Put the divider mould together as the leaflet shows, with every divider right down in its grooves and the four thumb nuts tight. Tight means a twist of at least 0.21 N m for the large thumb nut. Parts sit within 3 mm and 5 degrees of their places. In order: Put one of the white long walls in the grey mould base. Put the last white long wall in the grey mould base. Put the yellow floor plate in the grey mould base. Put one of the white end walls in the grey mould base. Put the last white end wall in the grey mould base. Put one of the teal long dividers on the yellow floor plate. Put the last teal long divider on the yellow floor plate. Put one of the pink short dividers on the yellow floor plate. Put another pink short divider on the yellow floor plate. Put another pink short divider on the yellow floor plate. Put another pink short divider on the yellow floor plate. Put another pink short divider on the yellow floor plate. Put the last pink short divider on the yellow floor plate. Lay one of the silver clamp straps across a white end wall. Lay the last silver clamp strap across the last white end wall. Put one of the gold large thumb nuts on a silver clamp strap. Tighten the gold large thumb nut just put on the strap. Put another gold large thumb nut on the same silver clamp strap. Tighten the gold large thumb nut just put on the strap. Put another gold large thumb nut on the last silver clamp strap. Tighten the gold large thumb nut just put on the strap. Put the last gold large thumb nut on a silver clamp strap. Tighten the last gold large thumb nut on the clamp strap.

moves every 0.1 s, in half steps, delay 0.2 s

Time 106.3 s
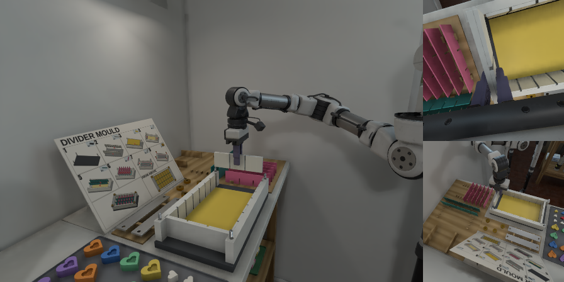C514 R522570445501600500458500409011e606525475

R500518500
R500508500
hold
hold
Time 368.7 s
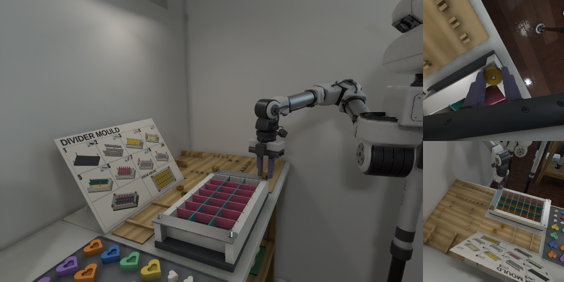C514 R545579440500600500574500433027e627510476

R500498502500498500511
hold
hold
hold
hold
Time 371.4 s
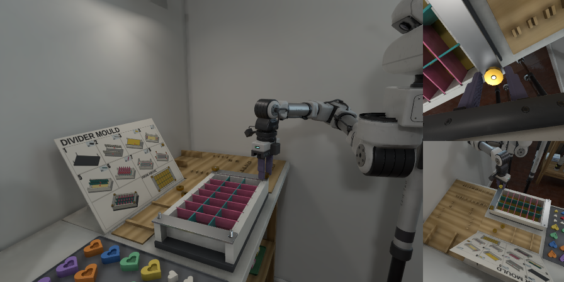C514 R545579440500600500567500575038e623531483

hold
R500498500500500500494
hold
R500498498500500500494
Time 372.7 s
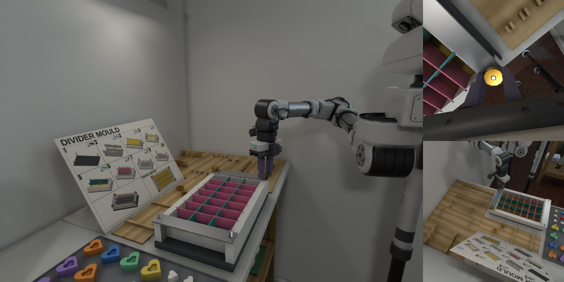C514 R545579440500600500590500544027e625524481

R500498500500612500500
R500500500500608500500
R500500502500588500500
R500500502500564500500e503476489
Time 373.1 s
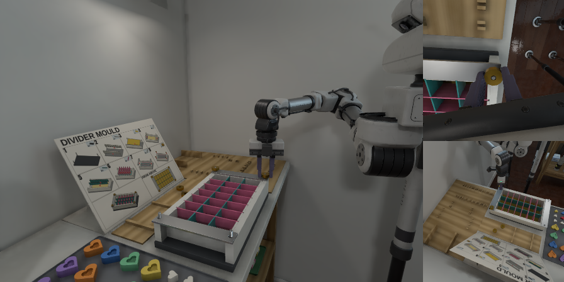C514 R545579440500600500591500458027e627515478

R500500502500536500500
hold
hold
hold
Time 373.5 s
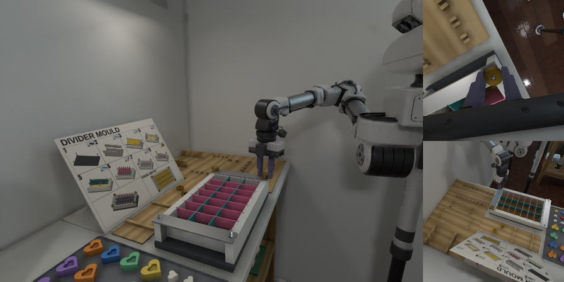C514 R545579440500600500574500433027e627511477

R500500500500500500514
R500500500500500500511
hold
hold
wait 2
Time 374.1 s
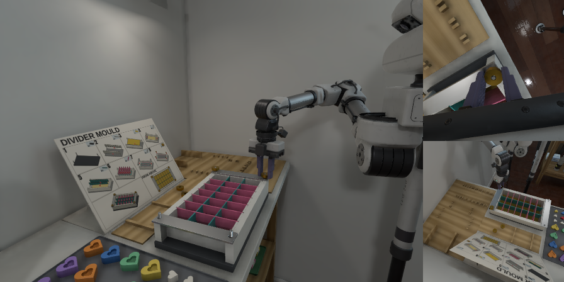C514 R545579440500600500574500433038e627511477

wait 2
R500500500500478500500
R498500500500452500500
R498500500500424500500
R500500500500404500500
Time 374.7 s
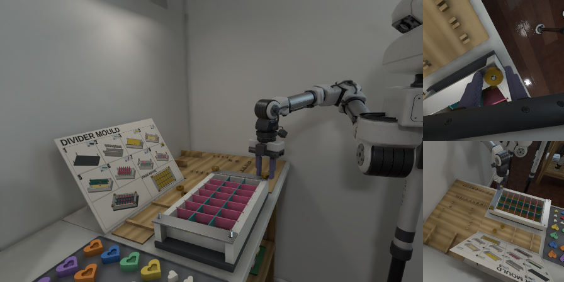C514 R545579440500600500581500441038e627513477

R502498500500392500500e492552518
R500498500500388500500
R500500500500390500500
R500500500500394500500
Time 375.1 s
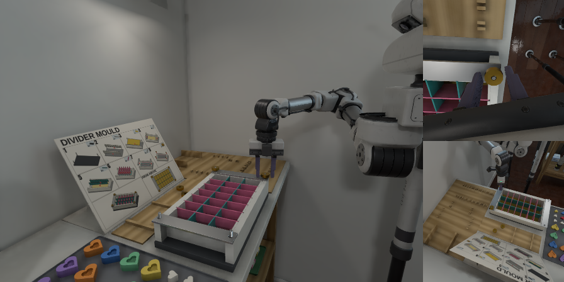C514 R545579440500600500600500505038e626523481

R500500500500412500500
R500502500500436500500
R500502500500464502500
R500500500
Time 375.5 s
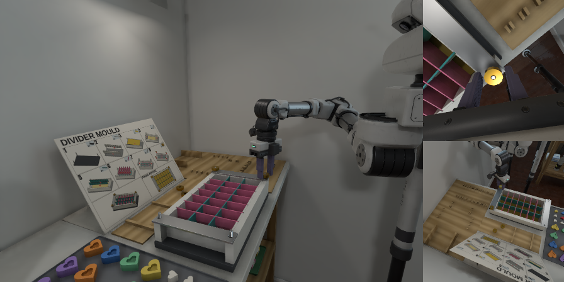C514 R545579440500600500574500567038e624530483

hold
R500500500500502500494
hold
hold
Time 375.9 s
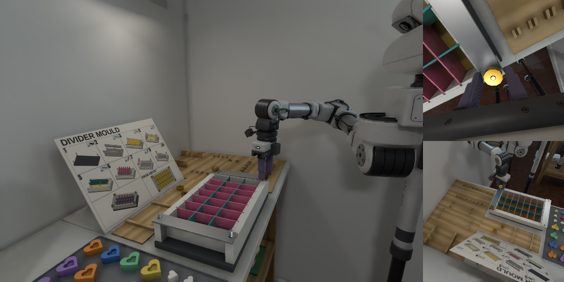C514 R545579440499600500567501575038e624530483

R500500500500500500494
hold
R502500500500500500494
hold
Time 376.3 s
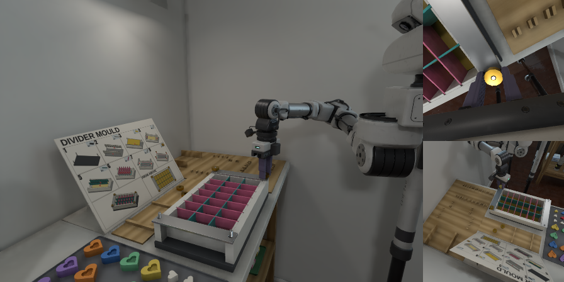C514 R545579440499600500567501574028e624530483

hold
R502500500501504498500
R502500500500522498500
R500500500500544500500e501488498
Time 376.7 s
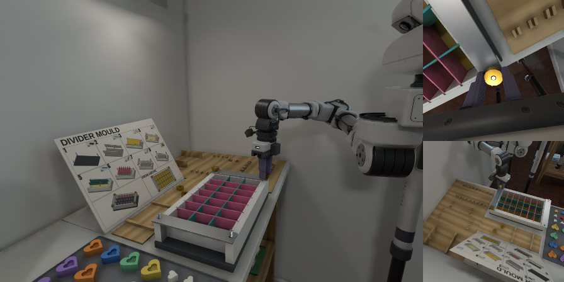C514 R545579440499600500569500573027e624530483

R500500500500574500500
R500500500500596500500
R500500500500608500500
R500498500500610500500
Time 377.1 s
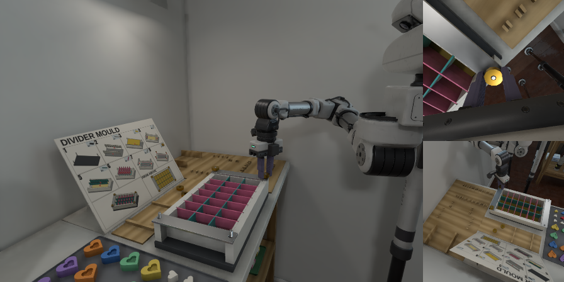C514 R545579440500600500594500534027e625525482

R500500500500612500500
R500500500500608500500e506458484
R500500500500588500500
R500498500498564500500
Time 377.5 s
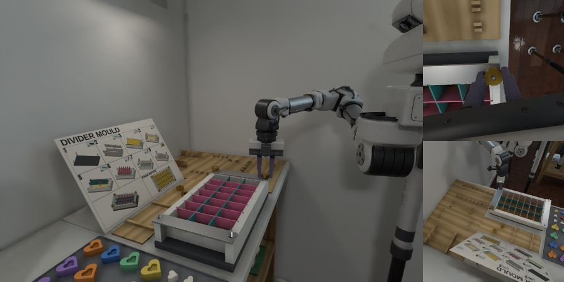C514 R545579440500600501591500458027e627515478

R500498500498536500500
hold
hold
hold
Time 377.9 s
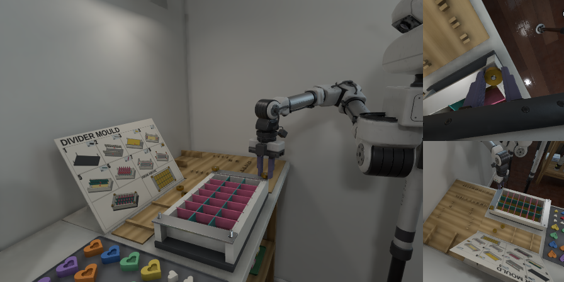C514 R545579440500600500575500433027e627512477

R500498500500500500515
R500498500500500500511
hold
hold
hold
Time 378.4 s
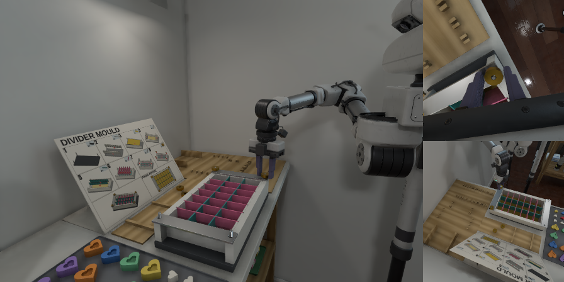C514 R545579440500600500575500433041e627511477

hold
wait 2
R500500500500478500500
R500500498500454500500
R500500498500424500500
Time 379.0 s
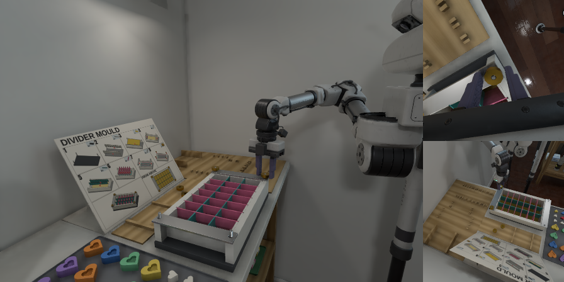C514 R545579440500600500578500437038e627512477

R500500500500404500500
R500500502502392500500e490552519
R500500502502390500500
R500500500500390500500
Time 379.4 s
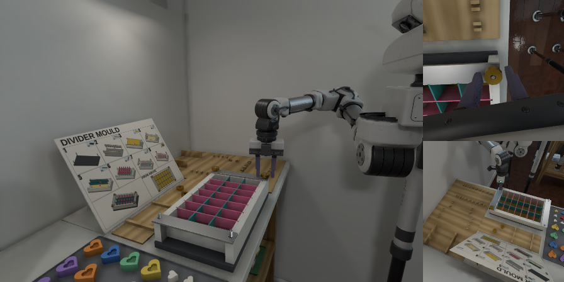C514 R545578440500600500600500495038e626520480

R500500500500394500500
R500500500500412500500
R500500500500434500500
R500500500500464500500
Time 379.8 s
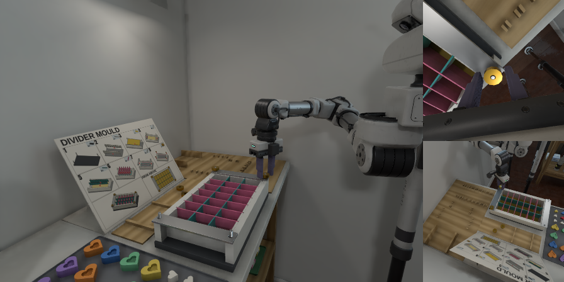C514 R545578440500600500574500567038e624529483

hold
hold
R500500500500500500494
hold
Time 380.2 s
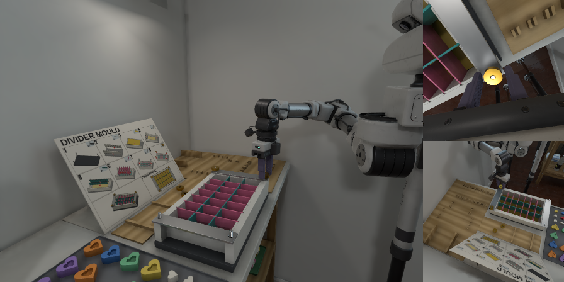C514 R545578440500600500566500575038e624531483

hold
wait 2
R500500500500500500494
hold
R502500501500500500494
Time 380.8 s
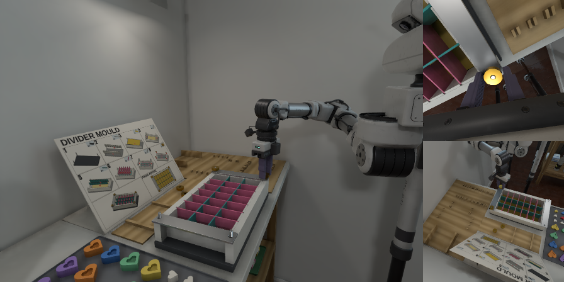C514 R545578440500600500567500575028e624531483

hold
hold
R500500500500504500500
R500500500500522500500
R500500500500546500500e503486497
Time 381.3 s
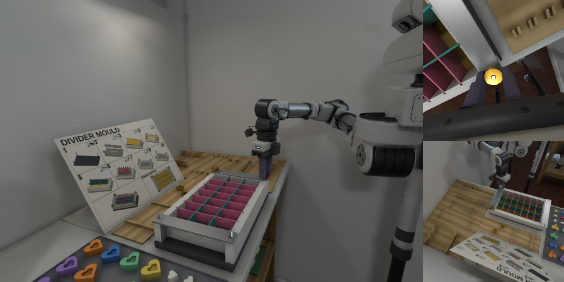C514 R545578440500600500567500575027e624530483

R500500500500576500500
R500500502500598500500
R500500500500610500500
R502500500500614498500e507454486
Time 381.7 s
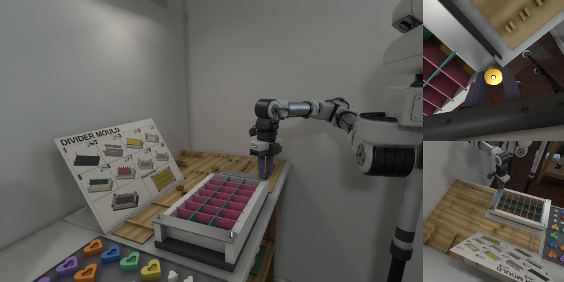C514 R545578440499600500590500544028e625525482

R502500500500614500494
R500500502500608500500
R502500501500590500500
R500500500498566500500
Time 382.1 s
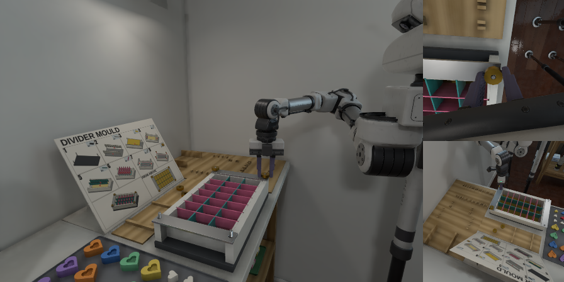C514 R545579440500600501595500467028e627515478

R500500500498536500500
R500500500500514500500
hold
hold
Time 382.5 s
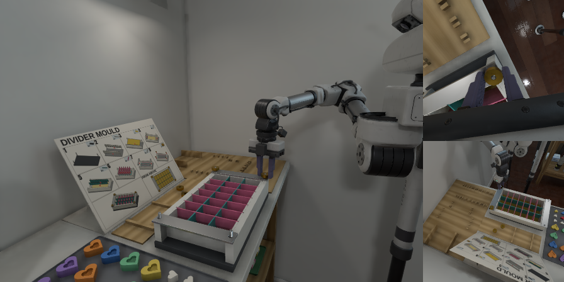C514 R545579440500600500575500434029e627511477

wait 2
R500498500500506500500
R498498500500510500500
R498498500500512500500
R498498500500512500500
